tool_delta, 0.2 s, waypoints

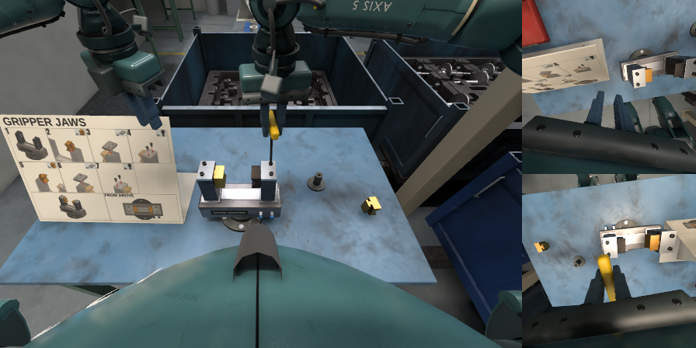R 22 271 339, 1 100 0, -99 1 -13, 16. L -216 250 339, 0 100 0, 91 -1 -41, 18. Base. Head -1 51. Camera 568, 0 77 63, 100 0 0

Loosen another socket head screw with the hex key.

R501502502500500442484 L500500500500500500500 B500500500 E500500
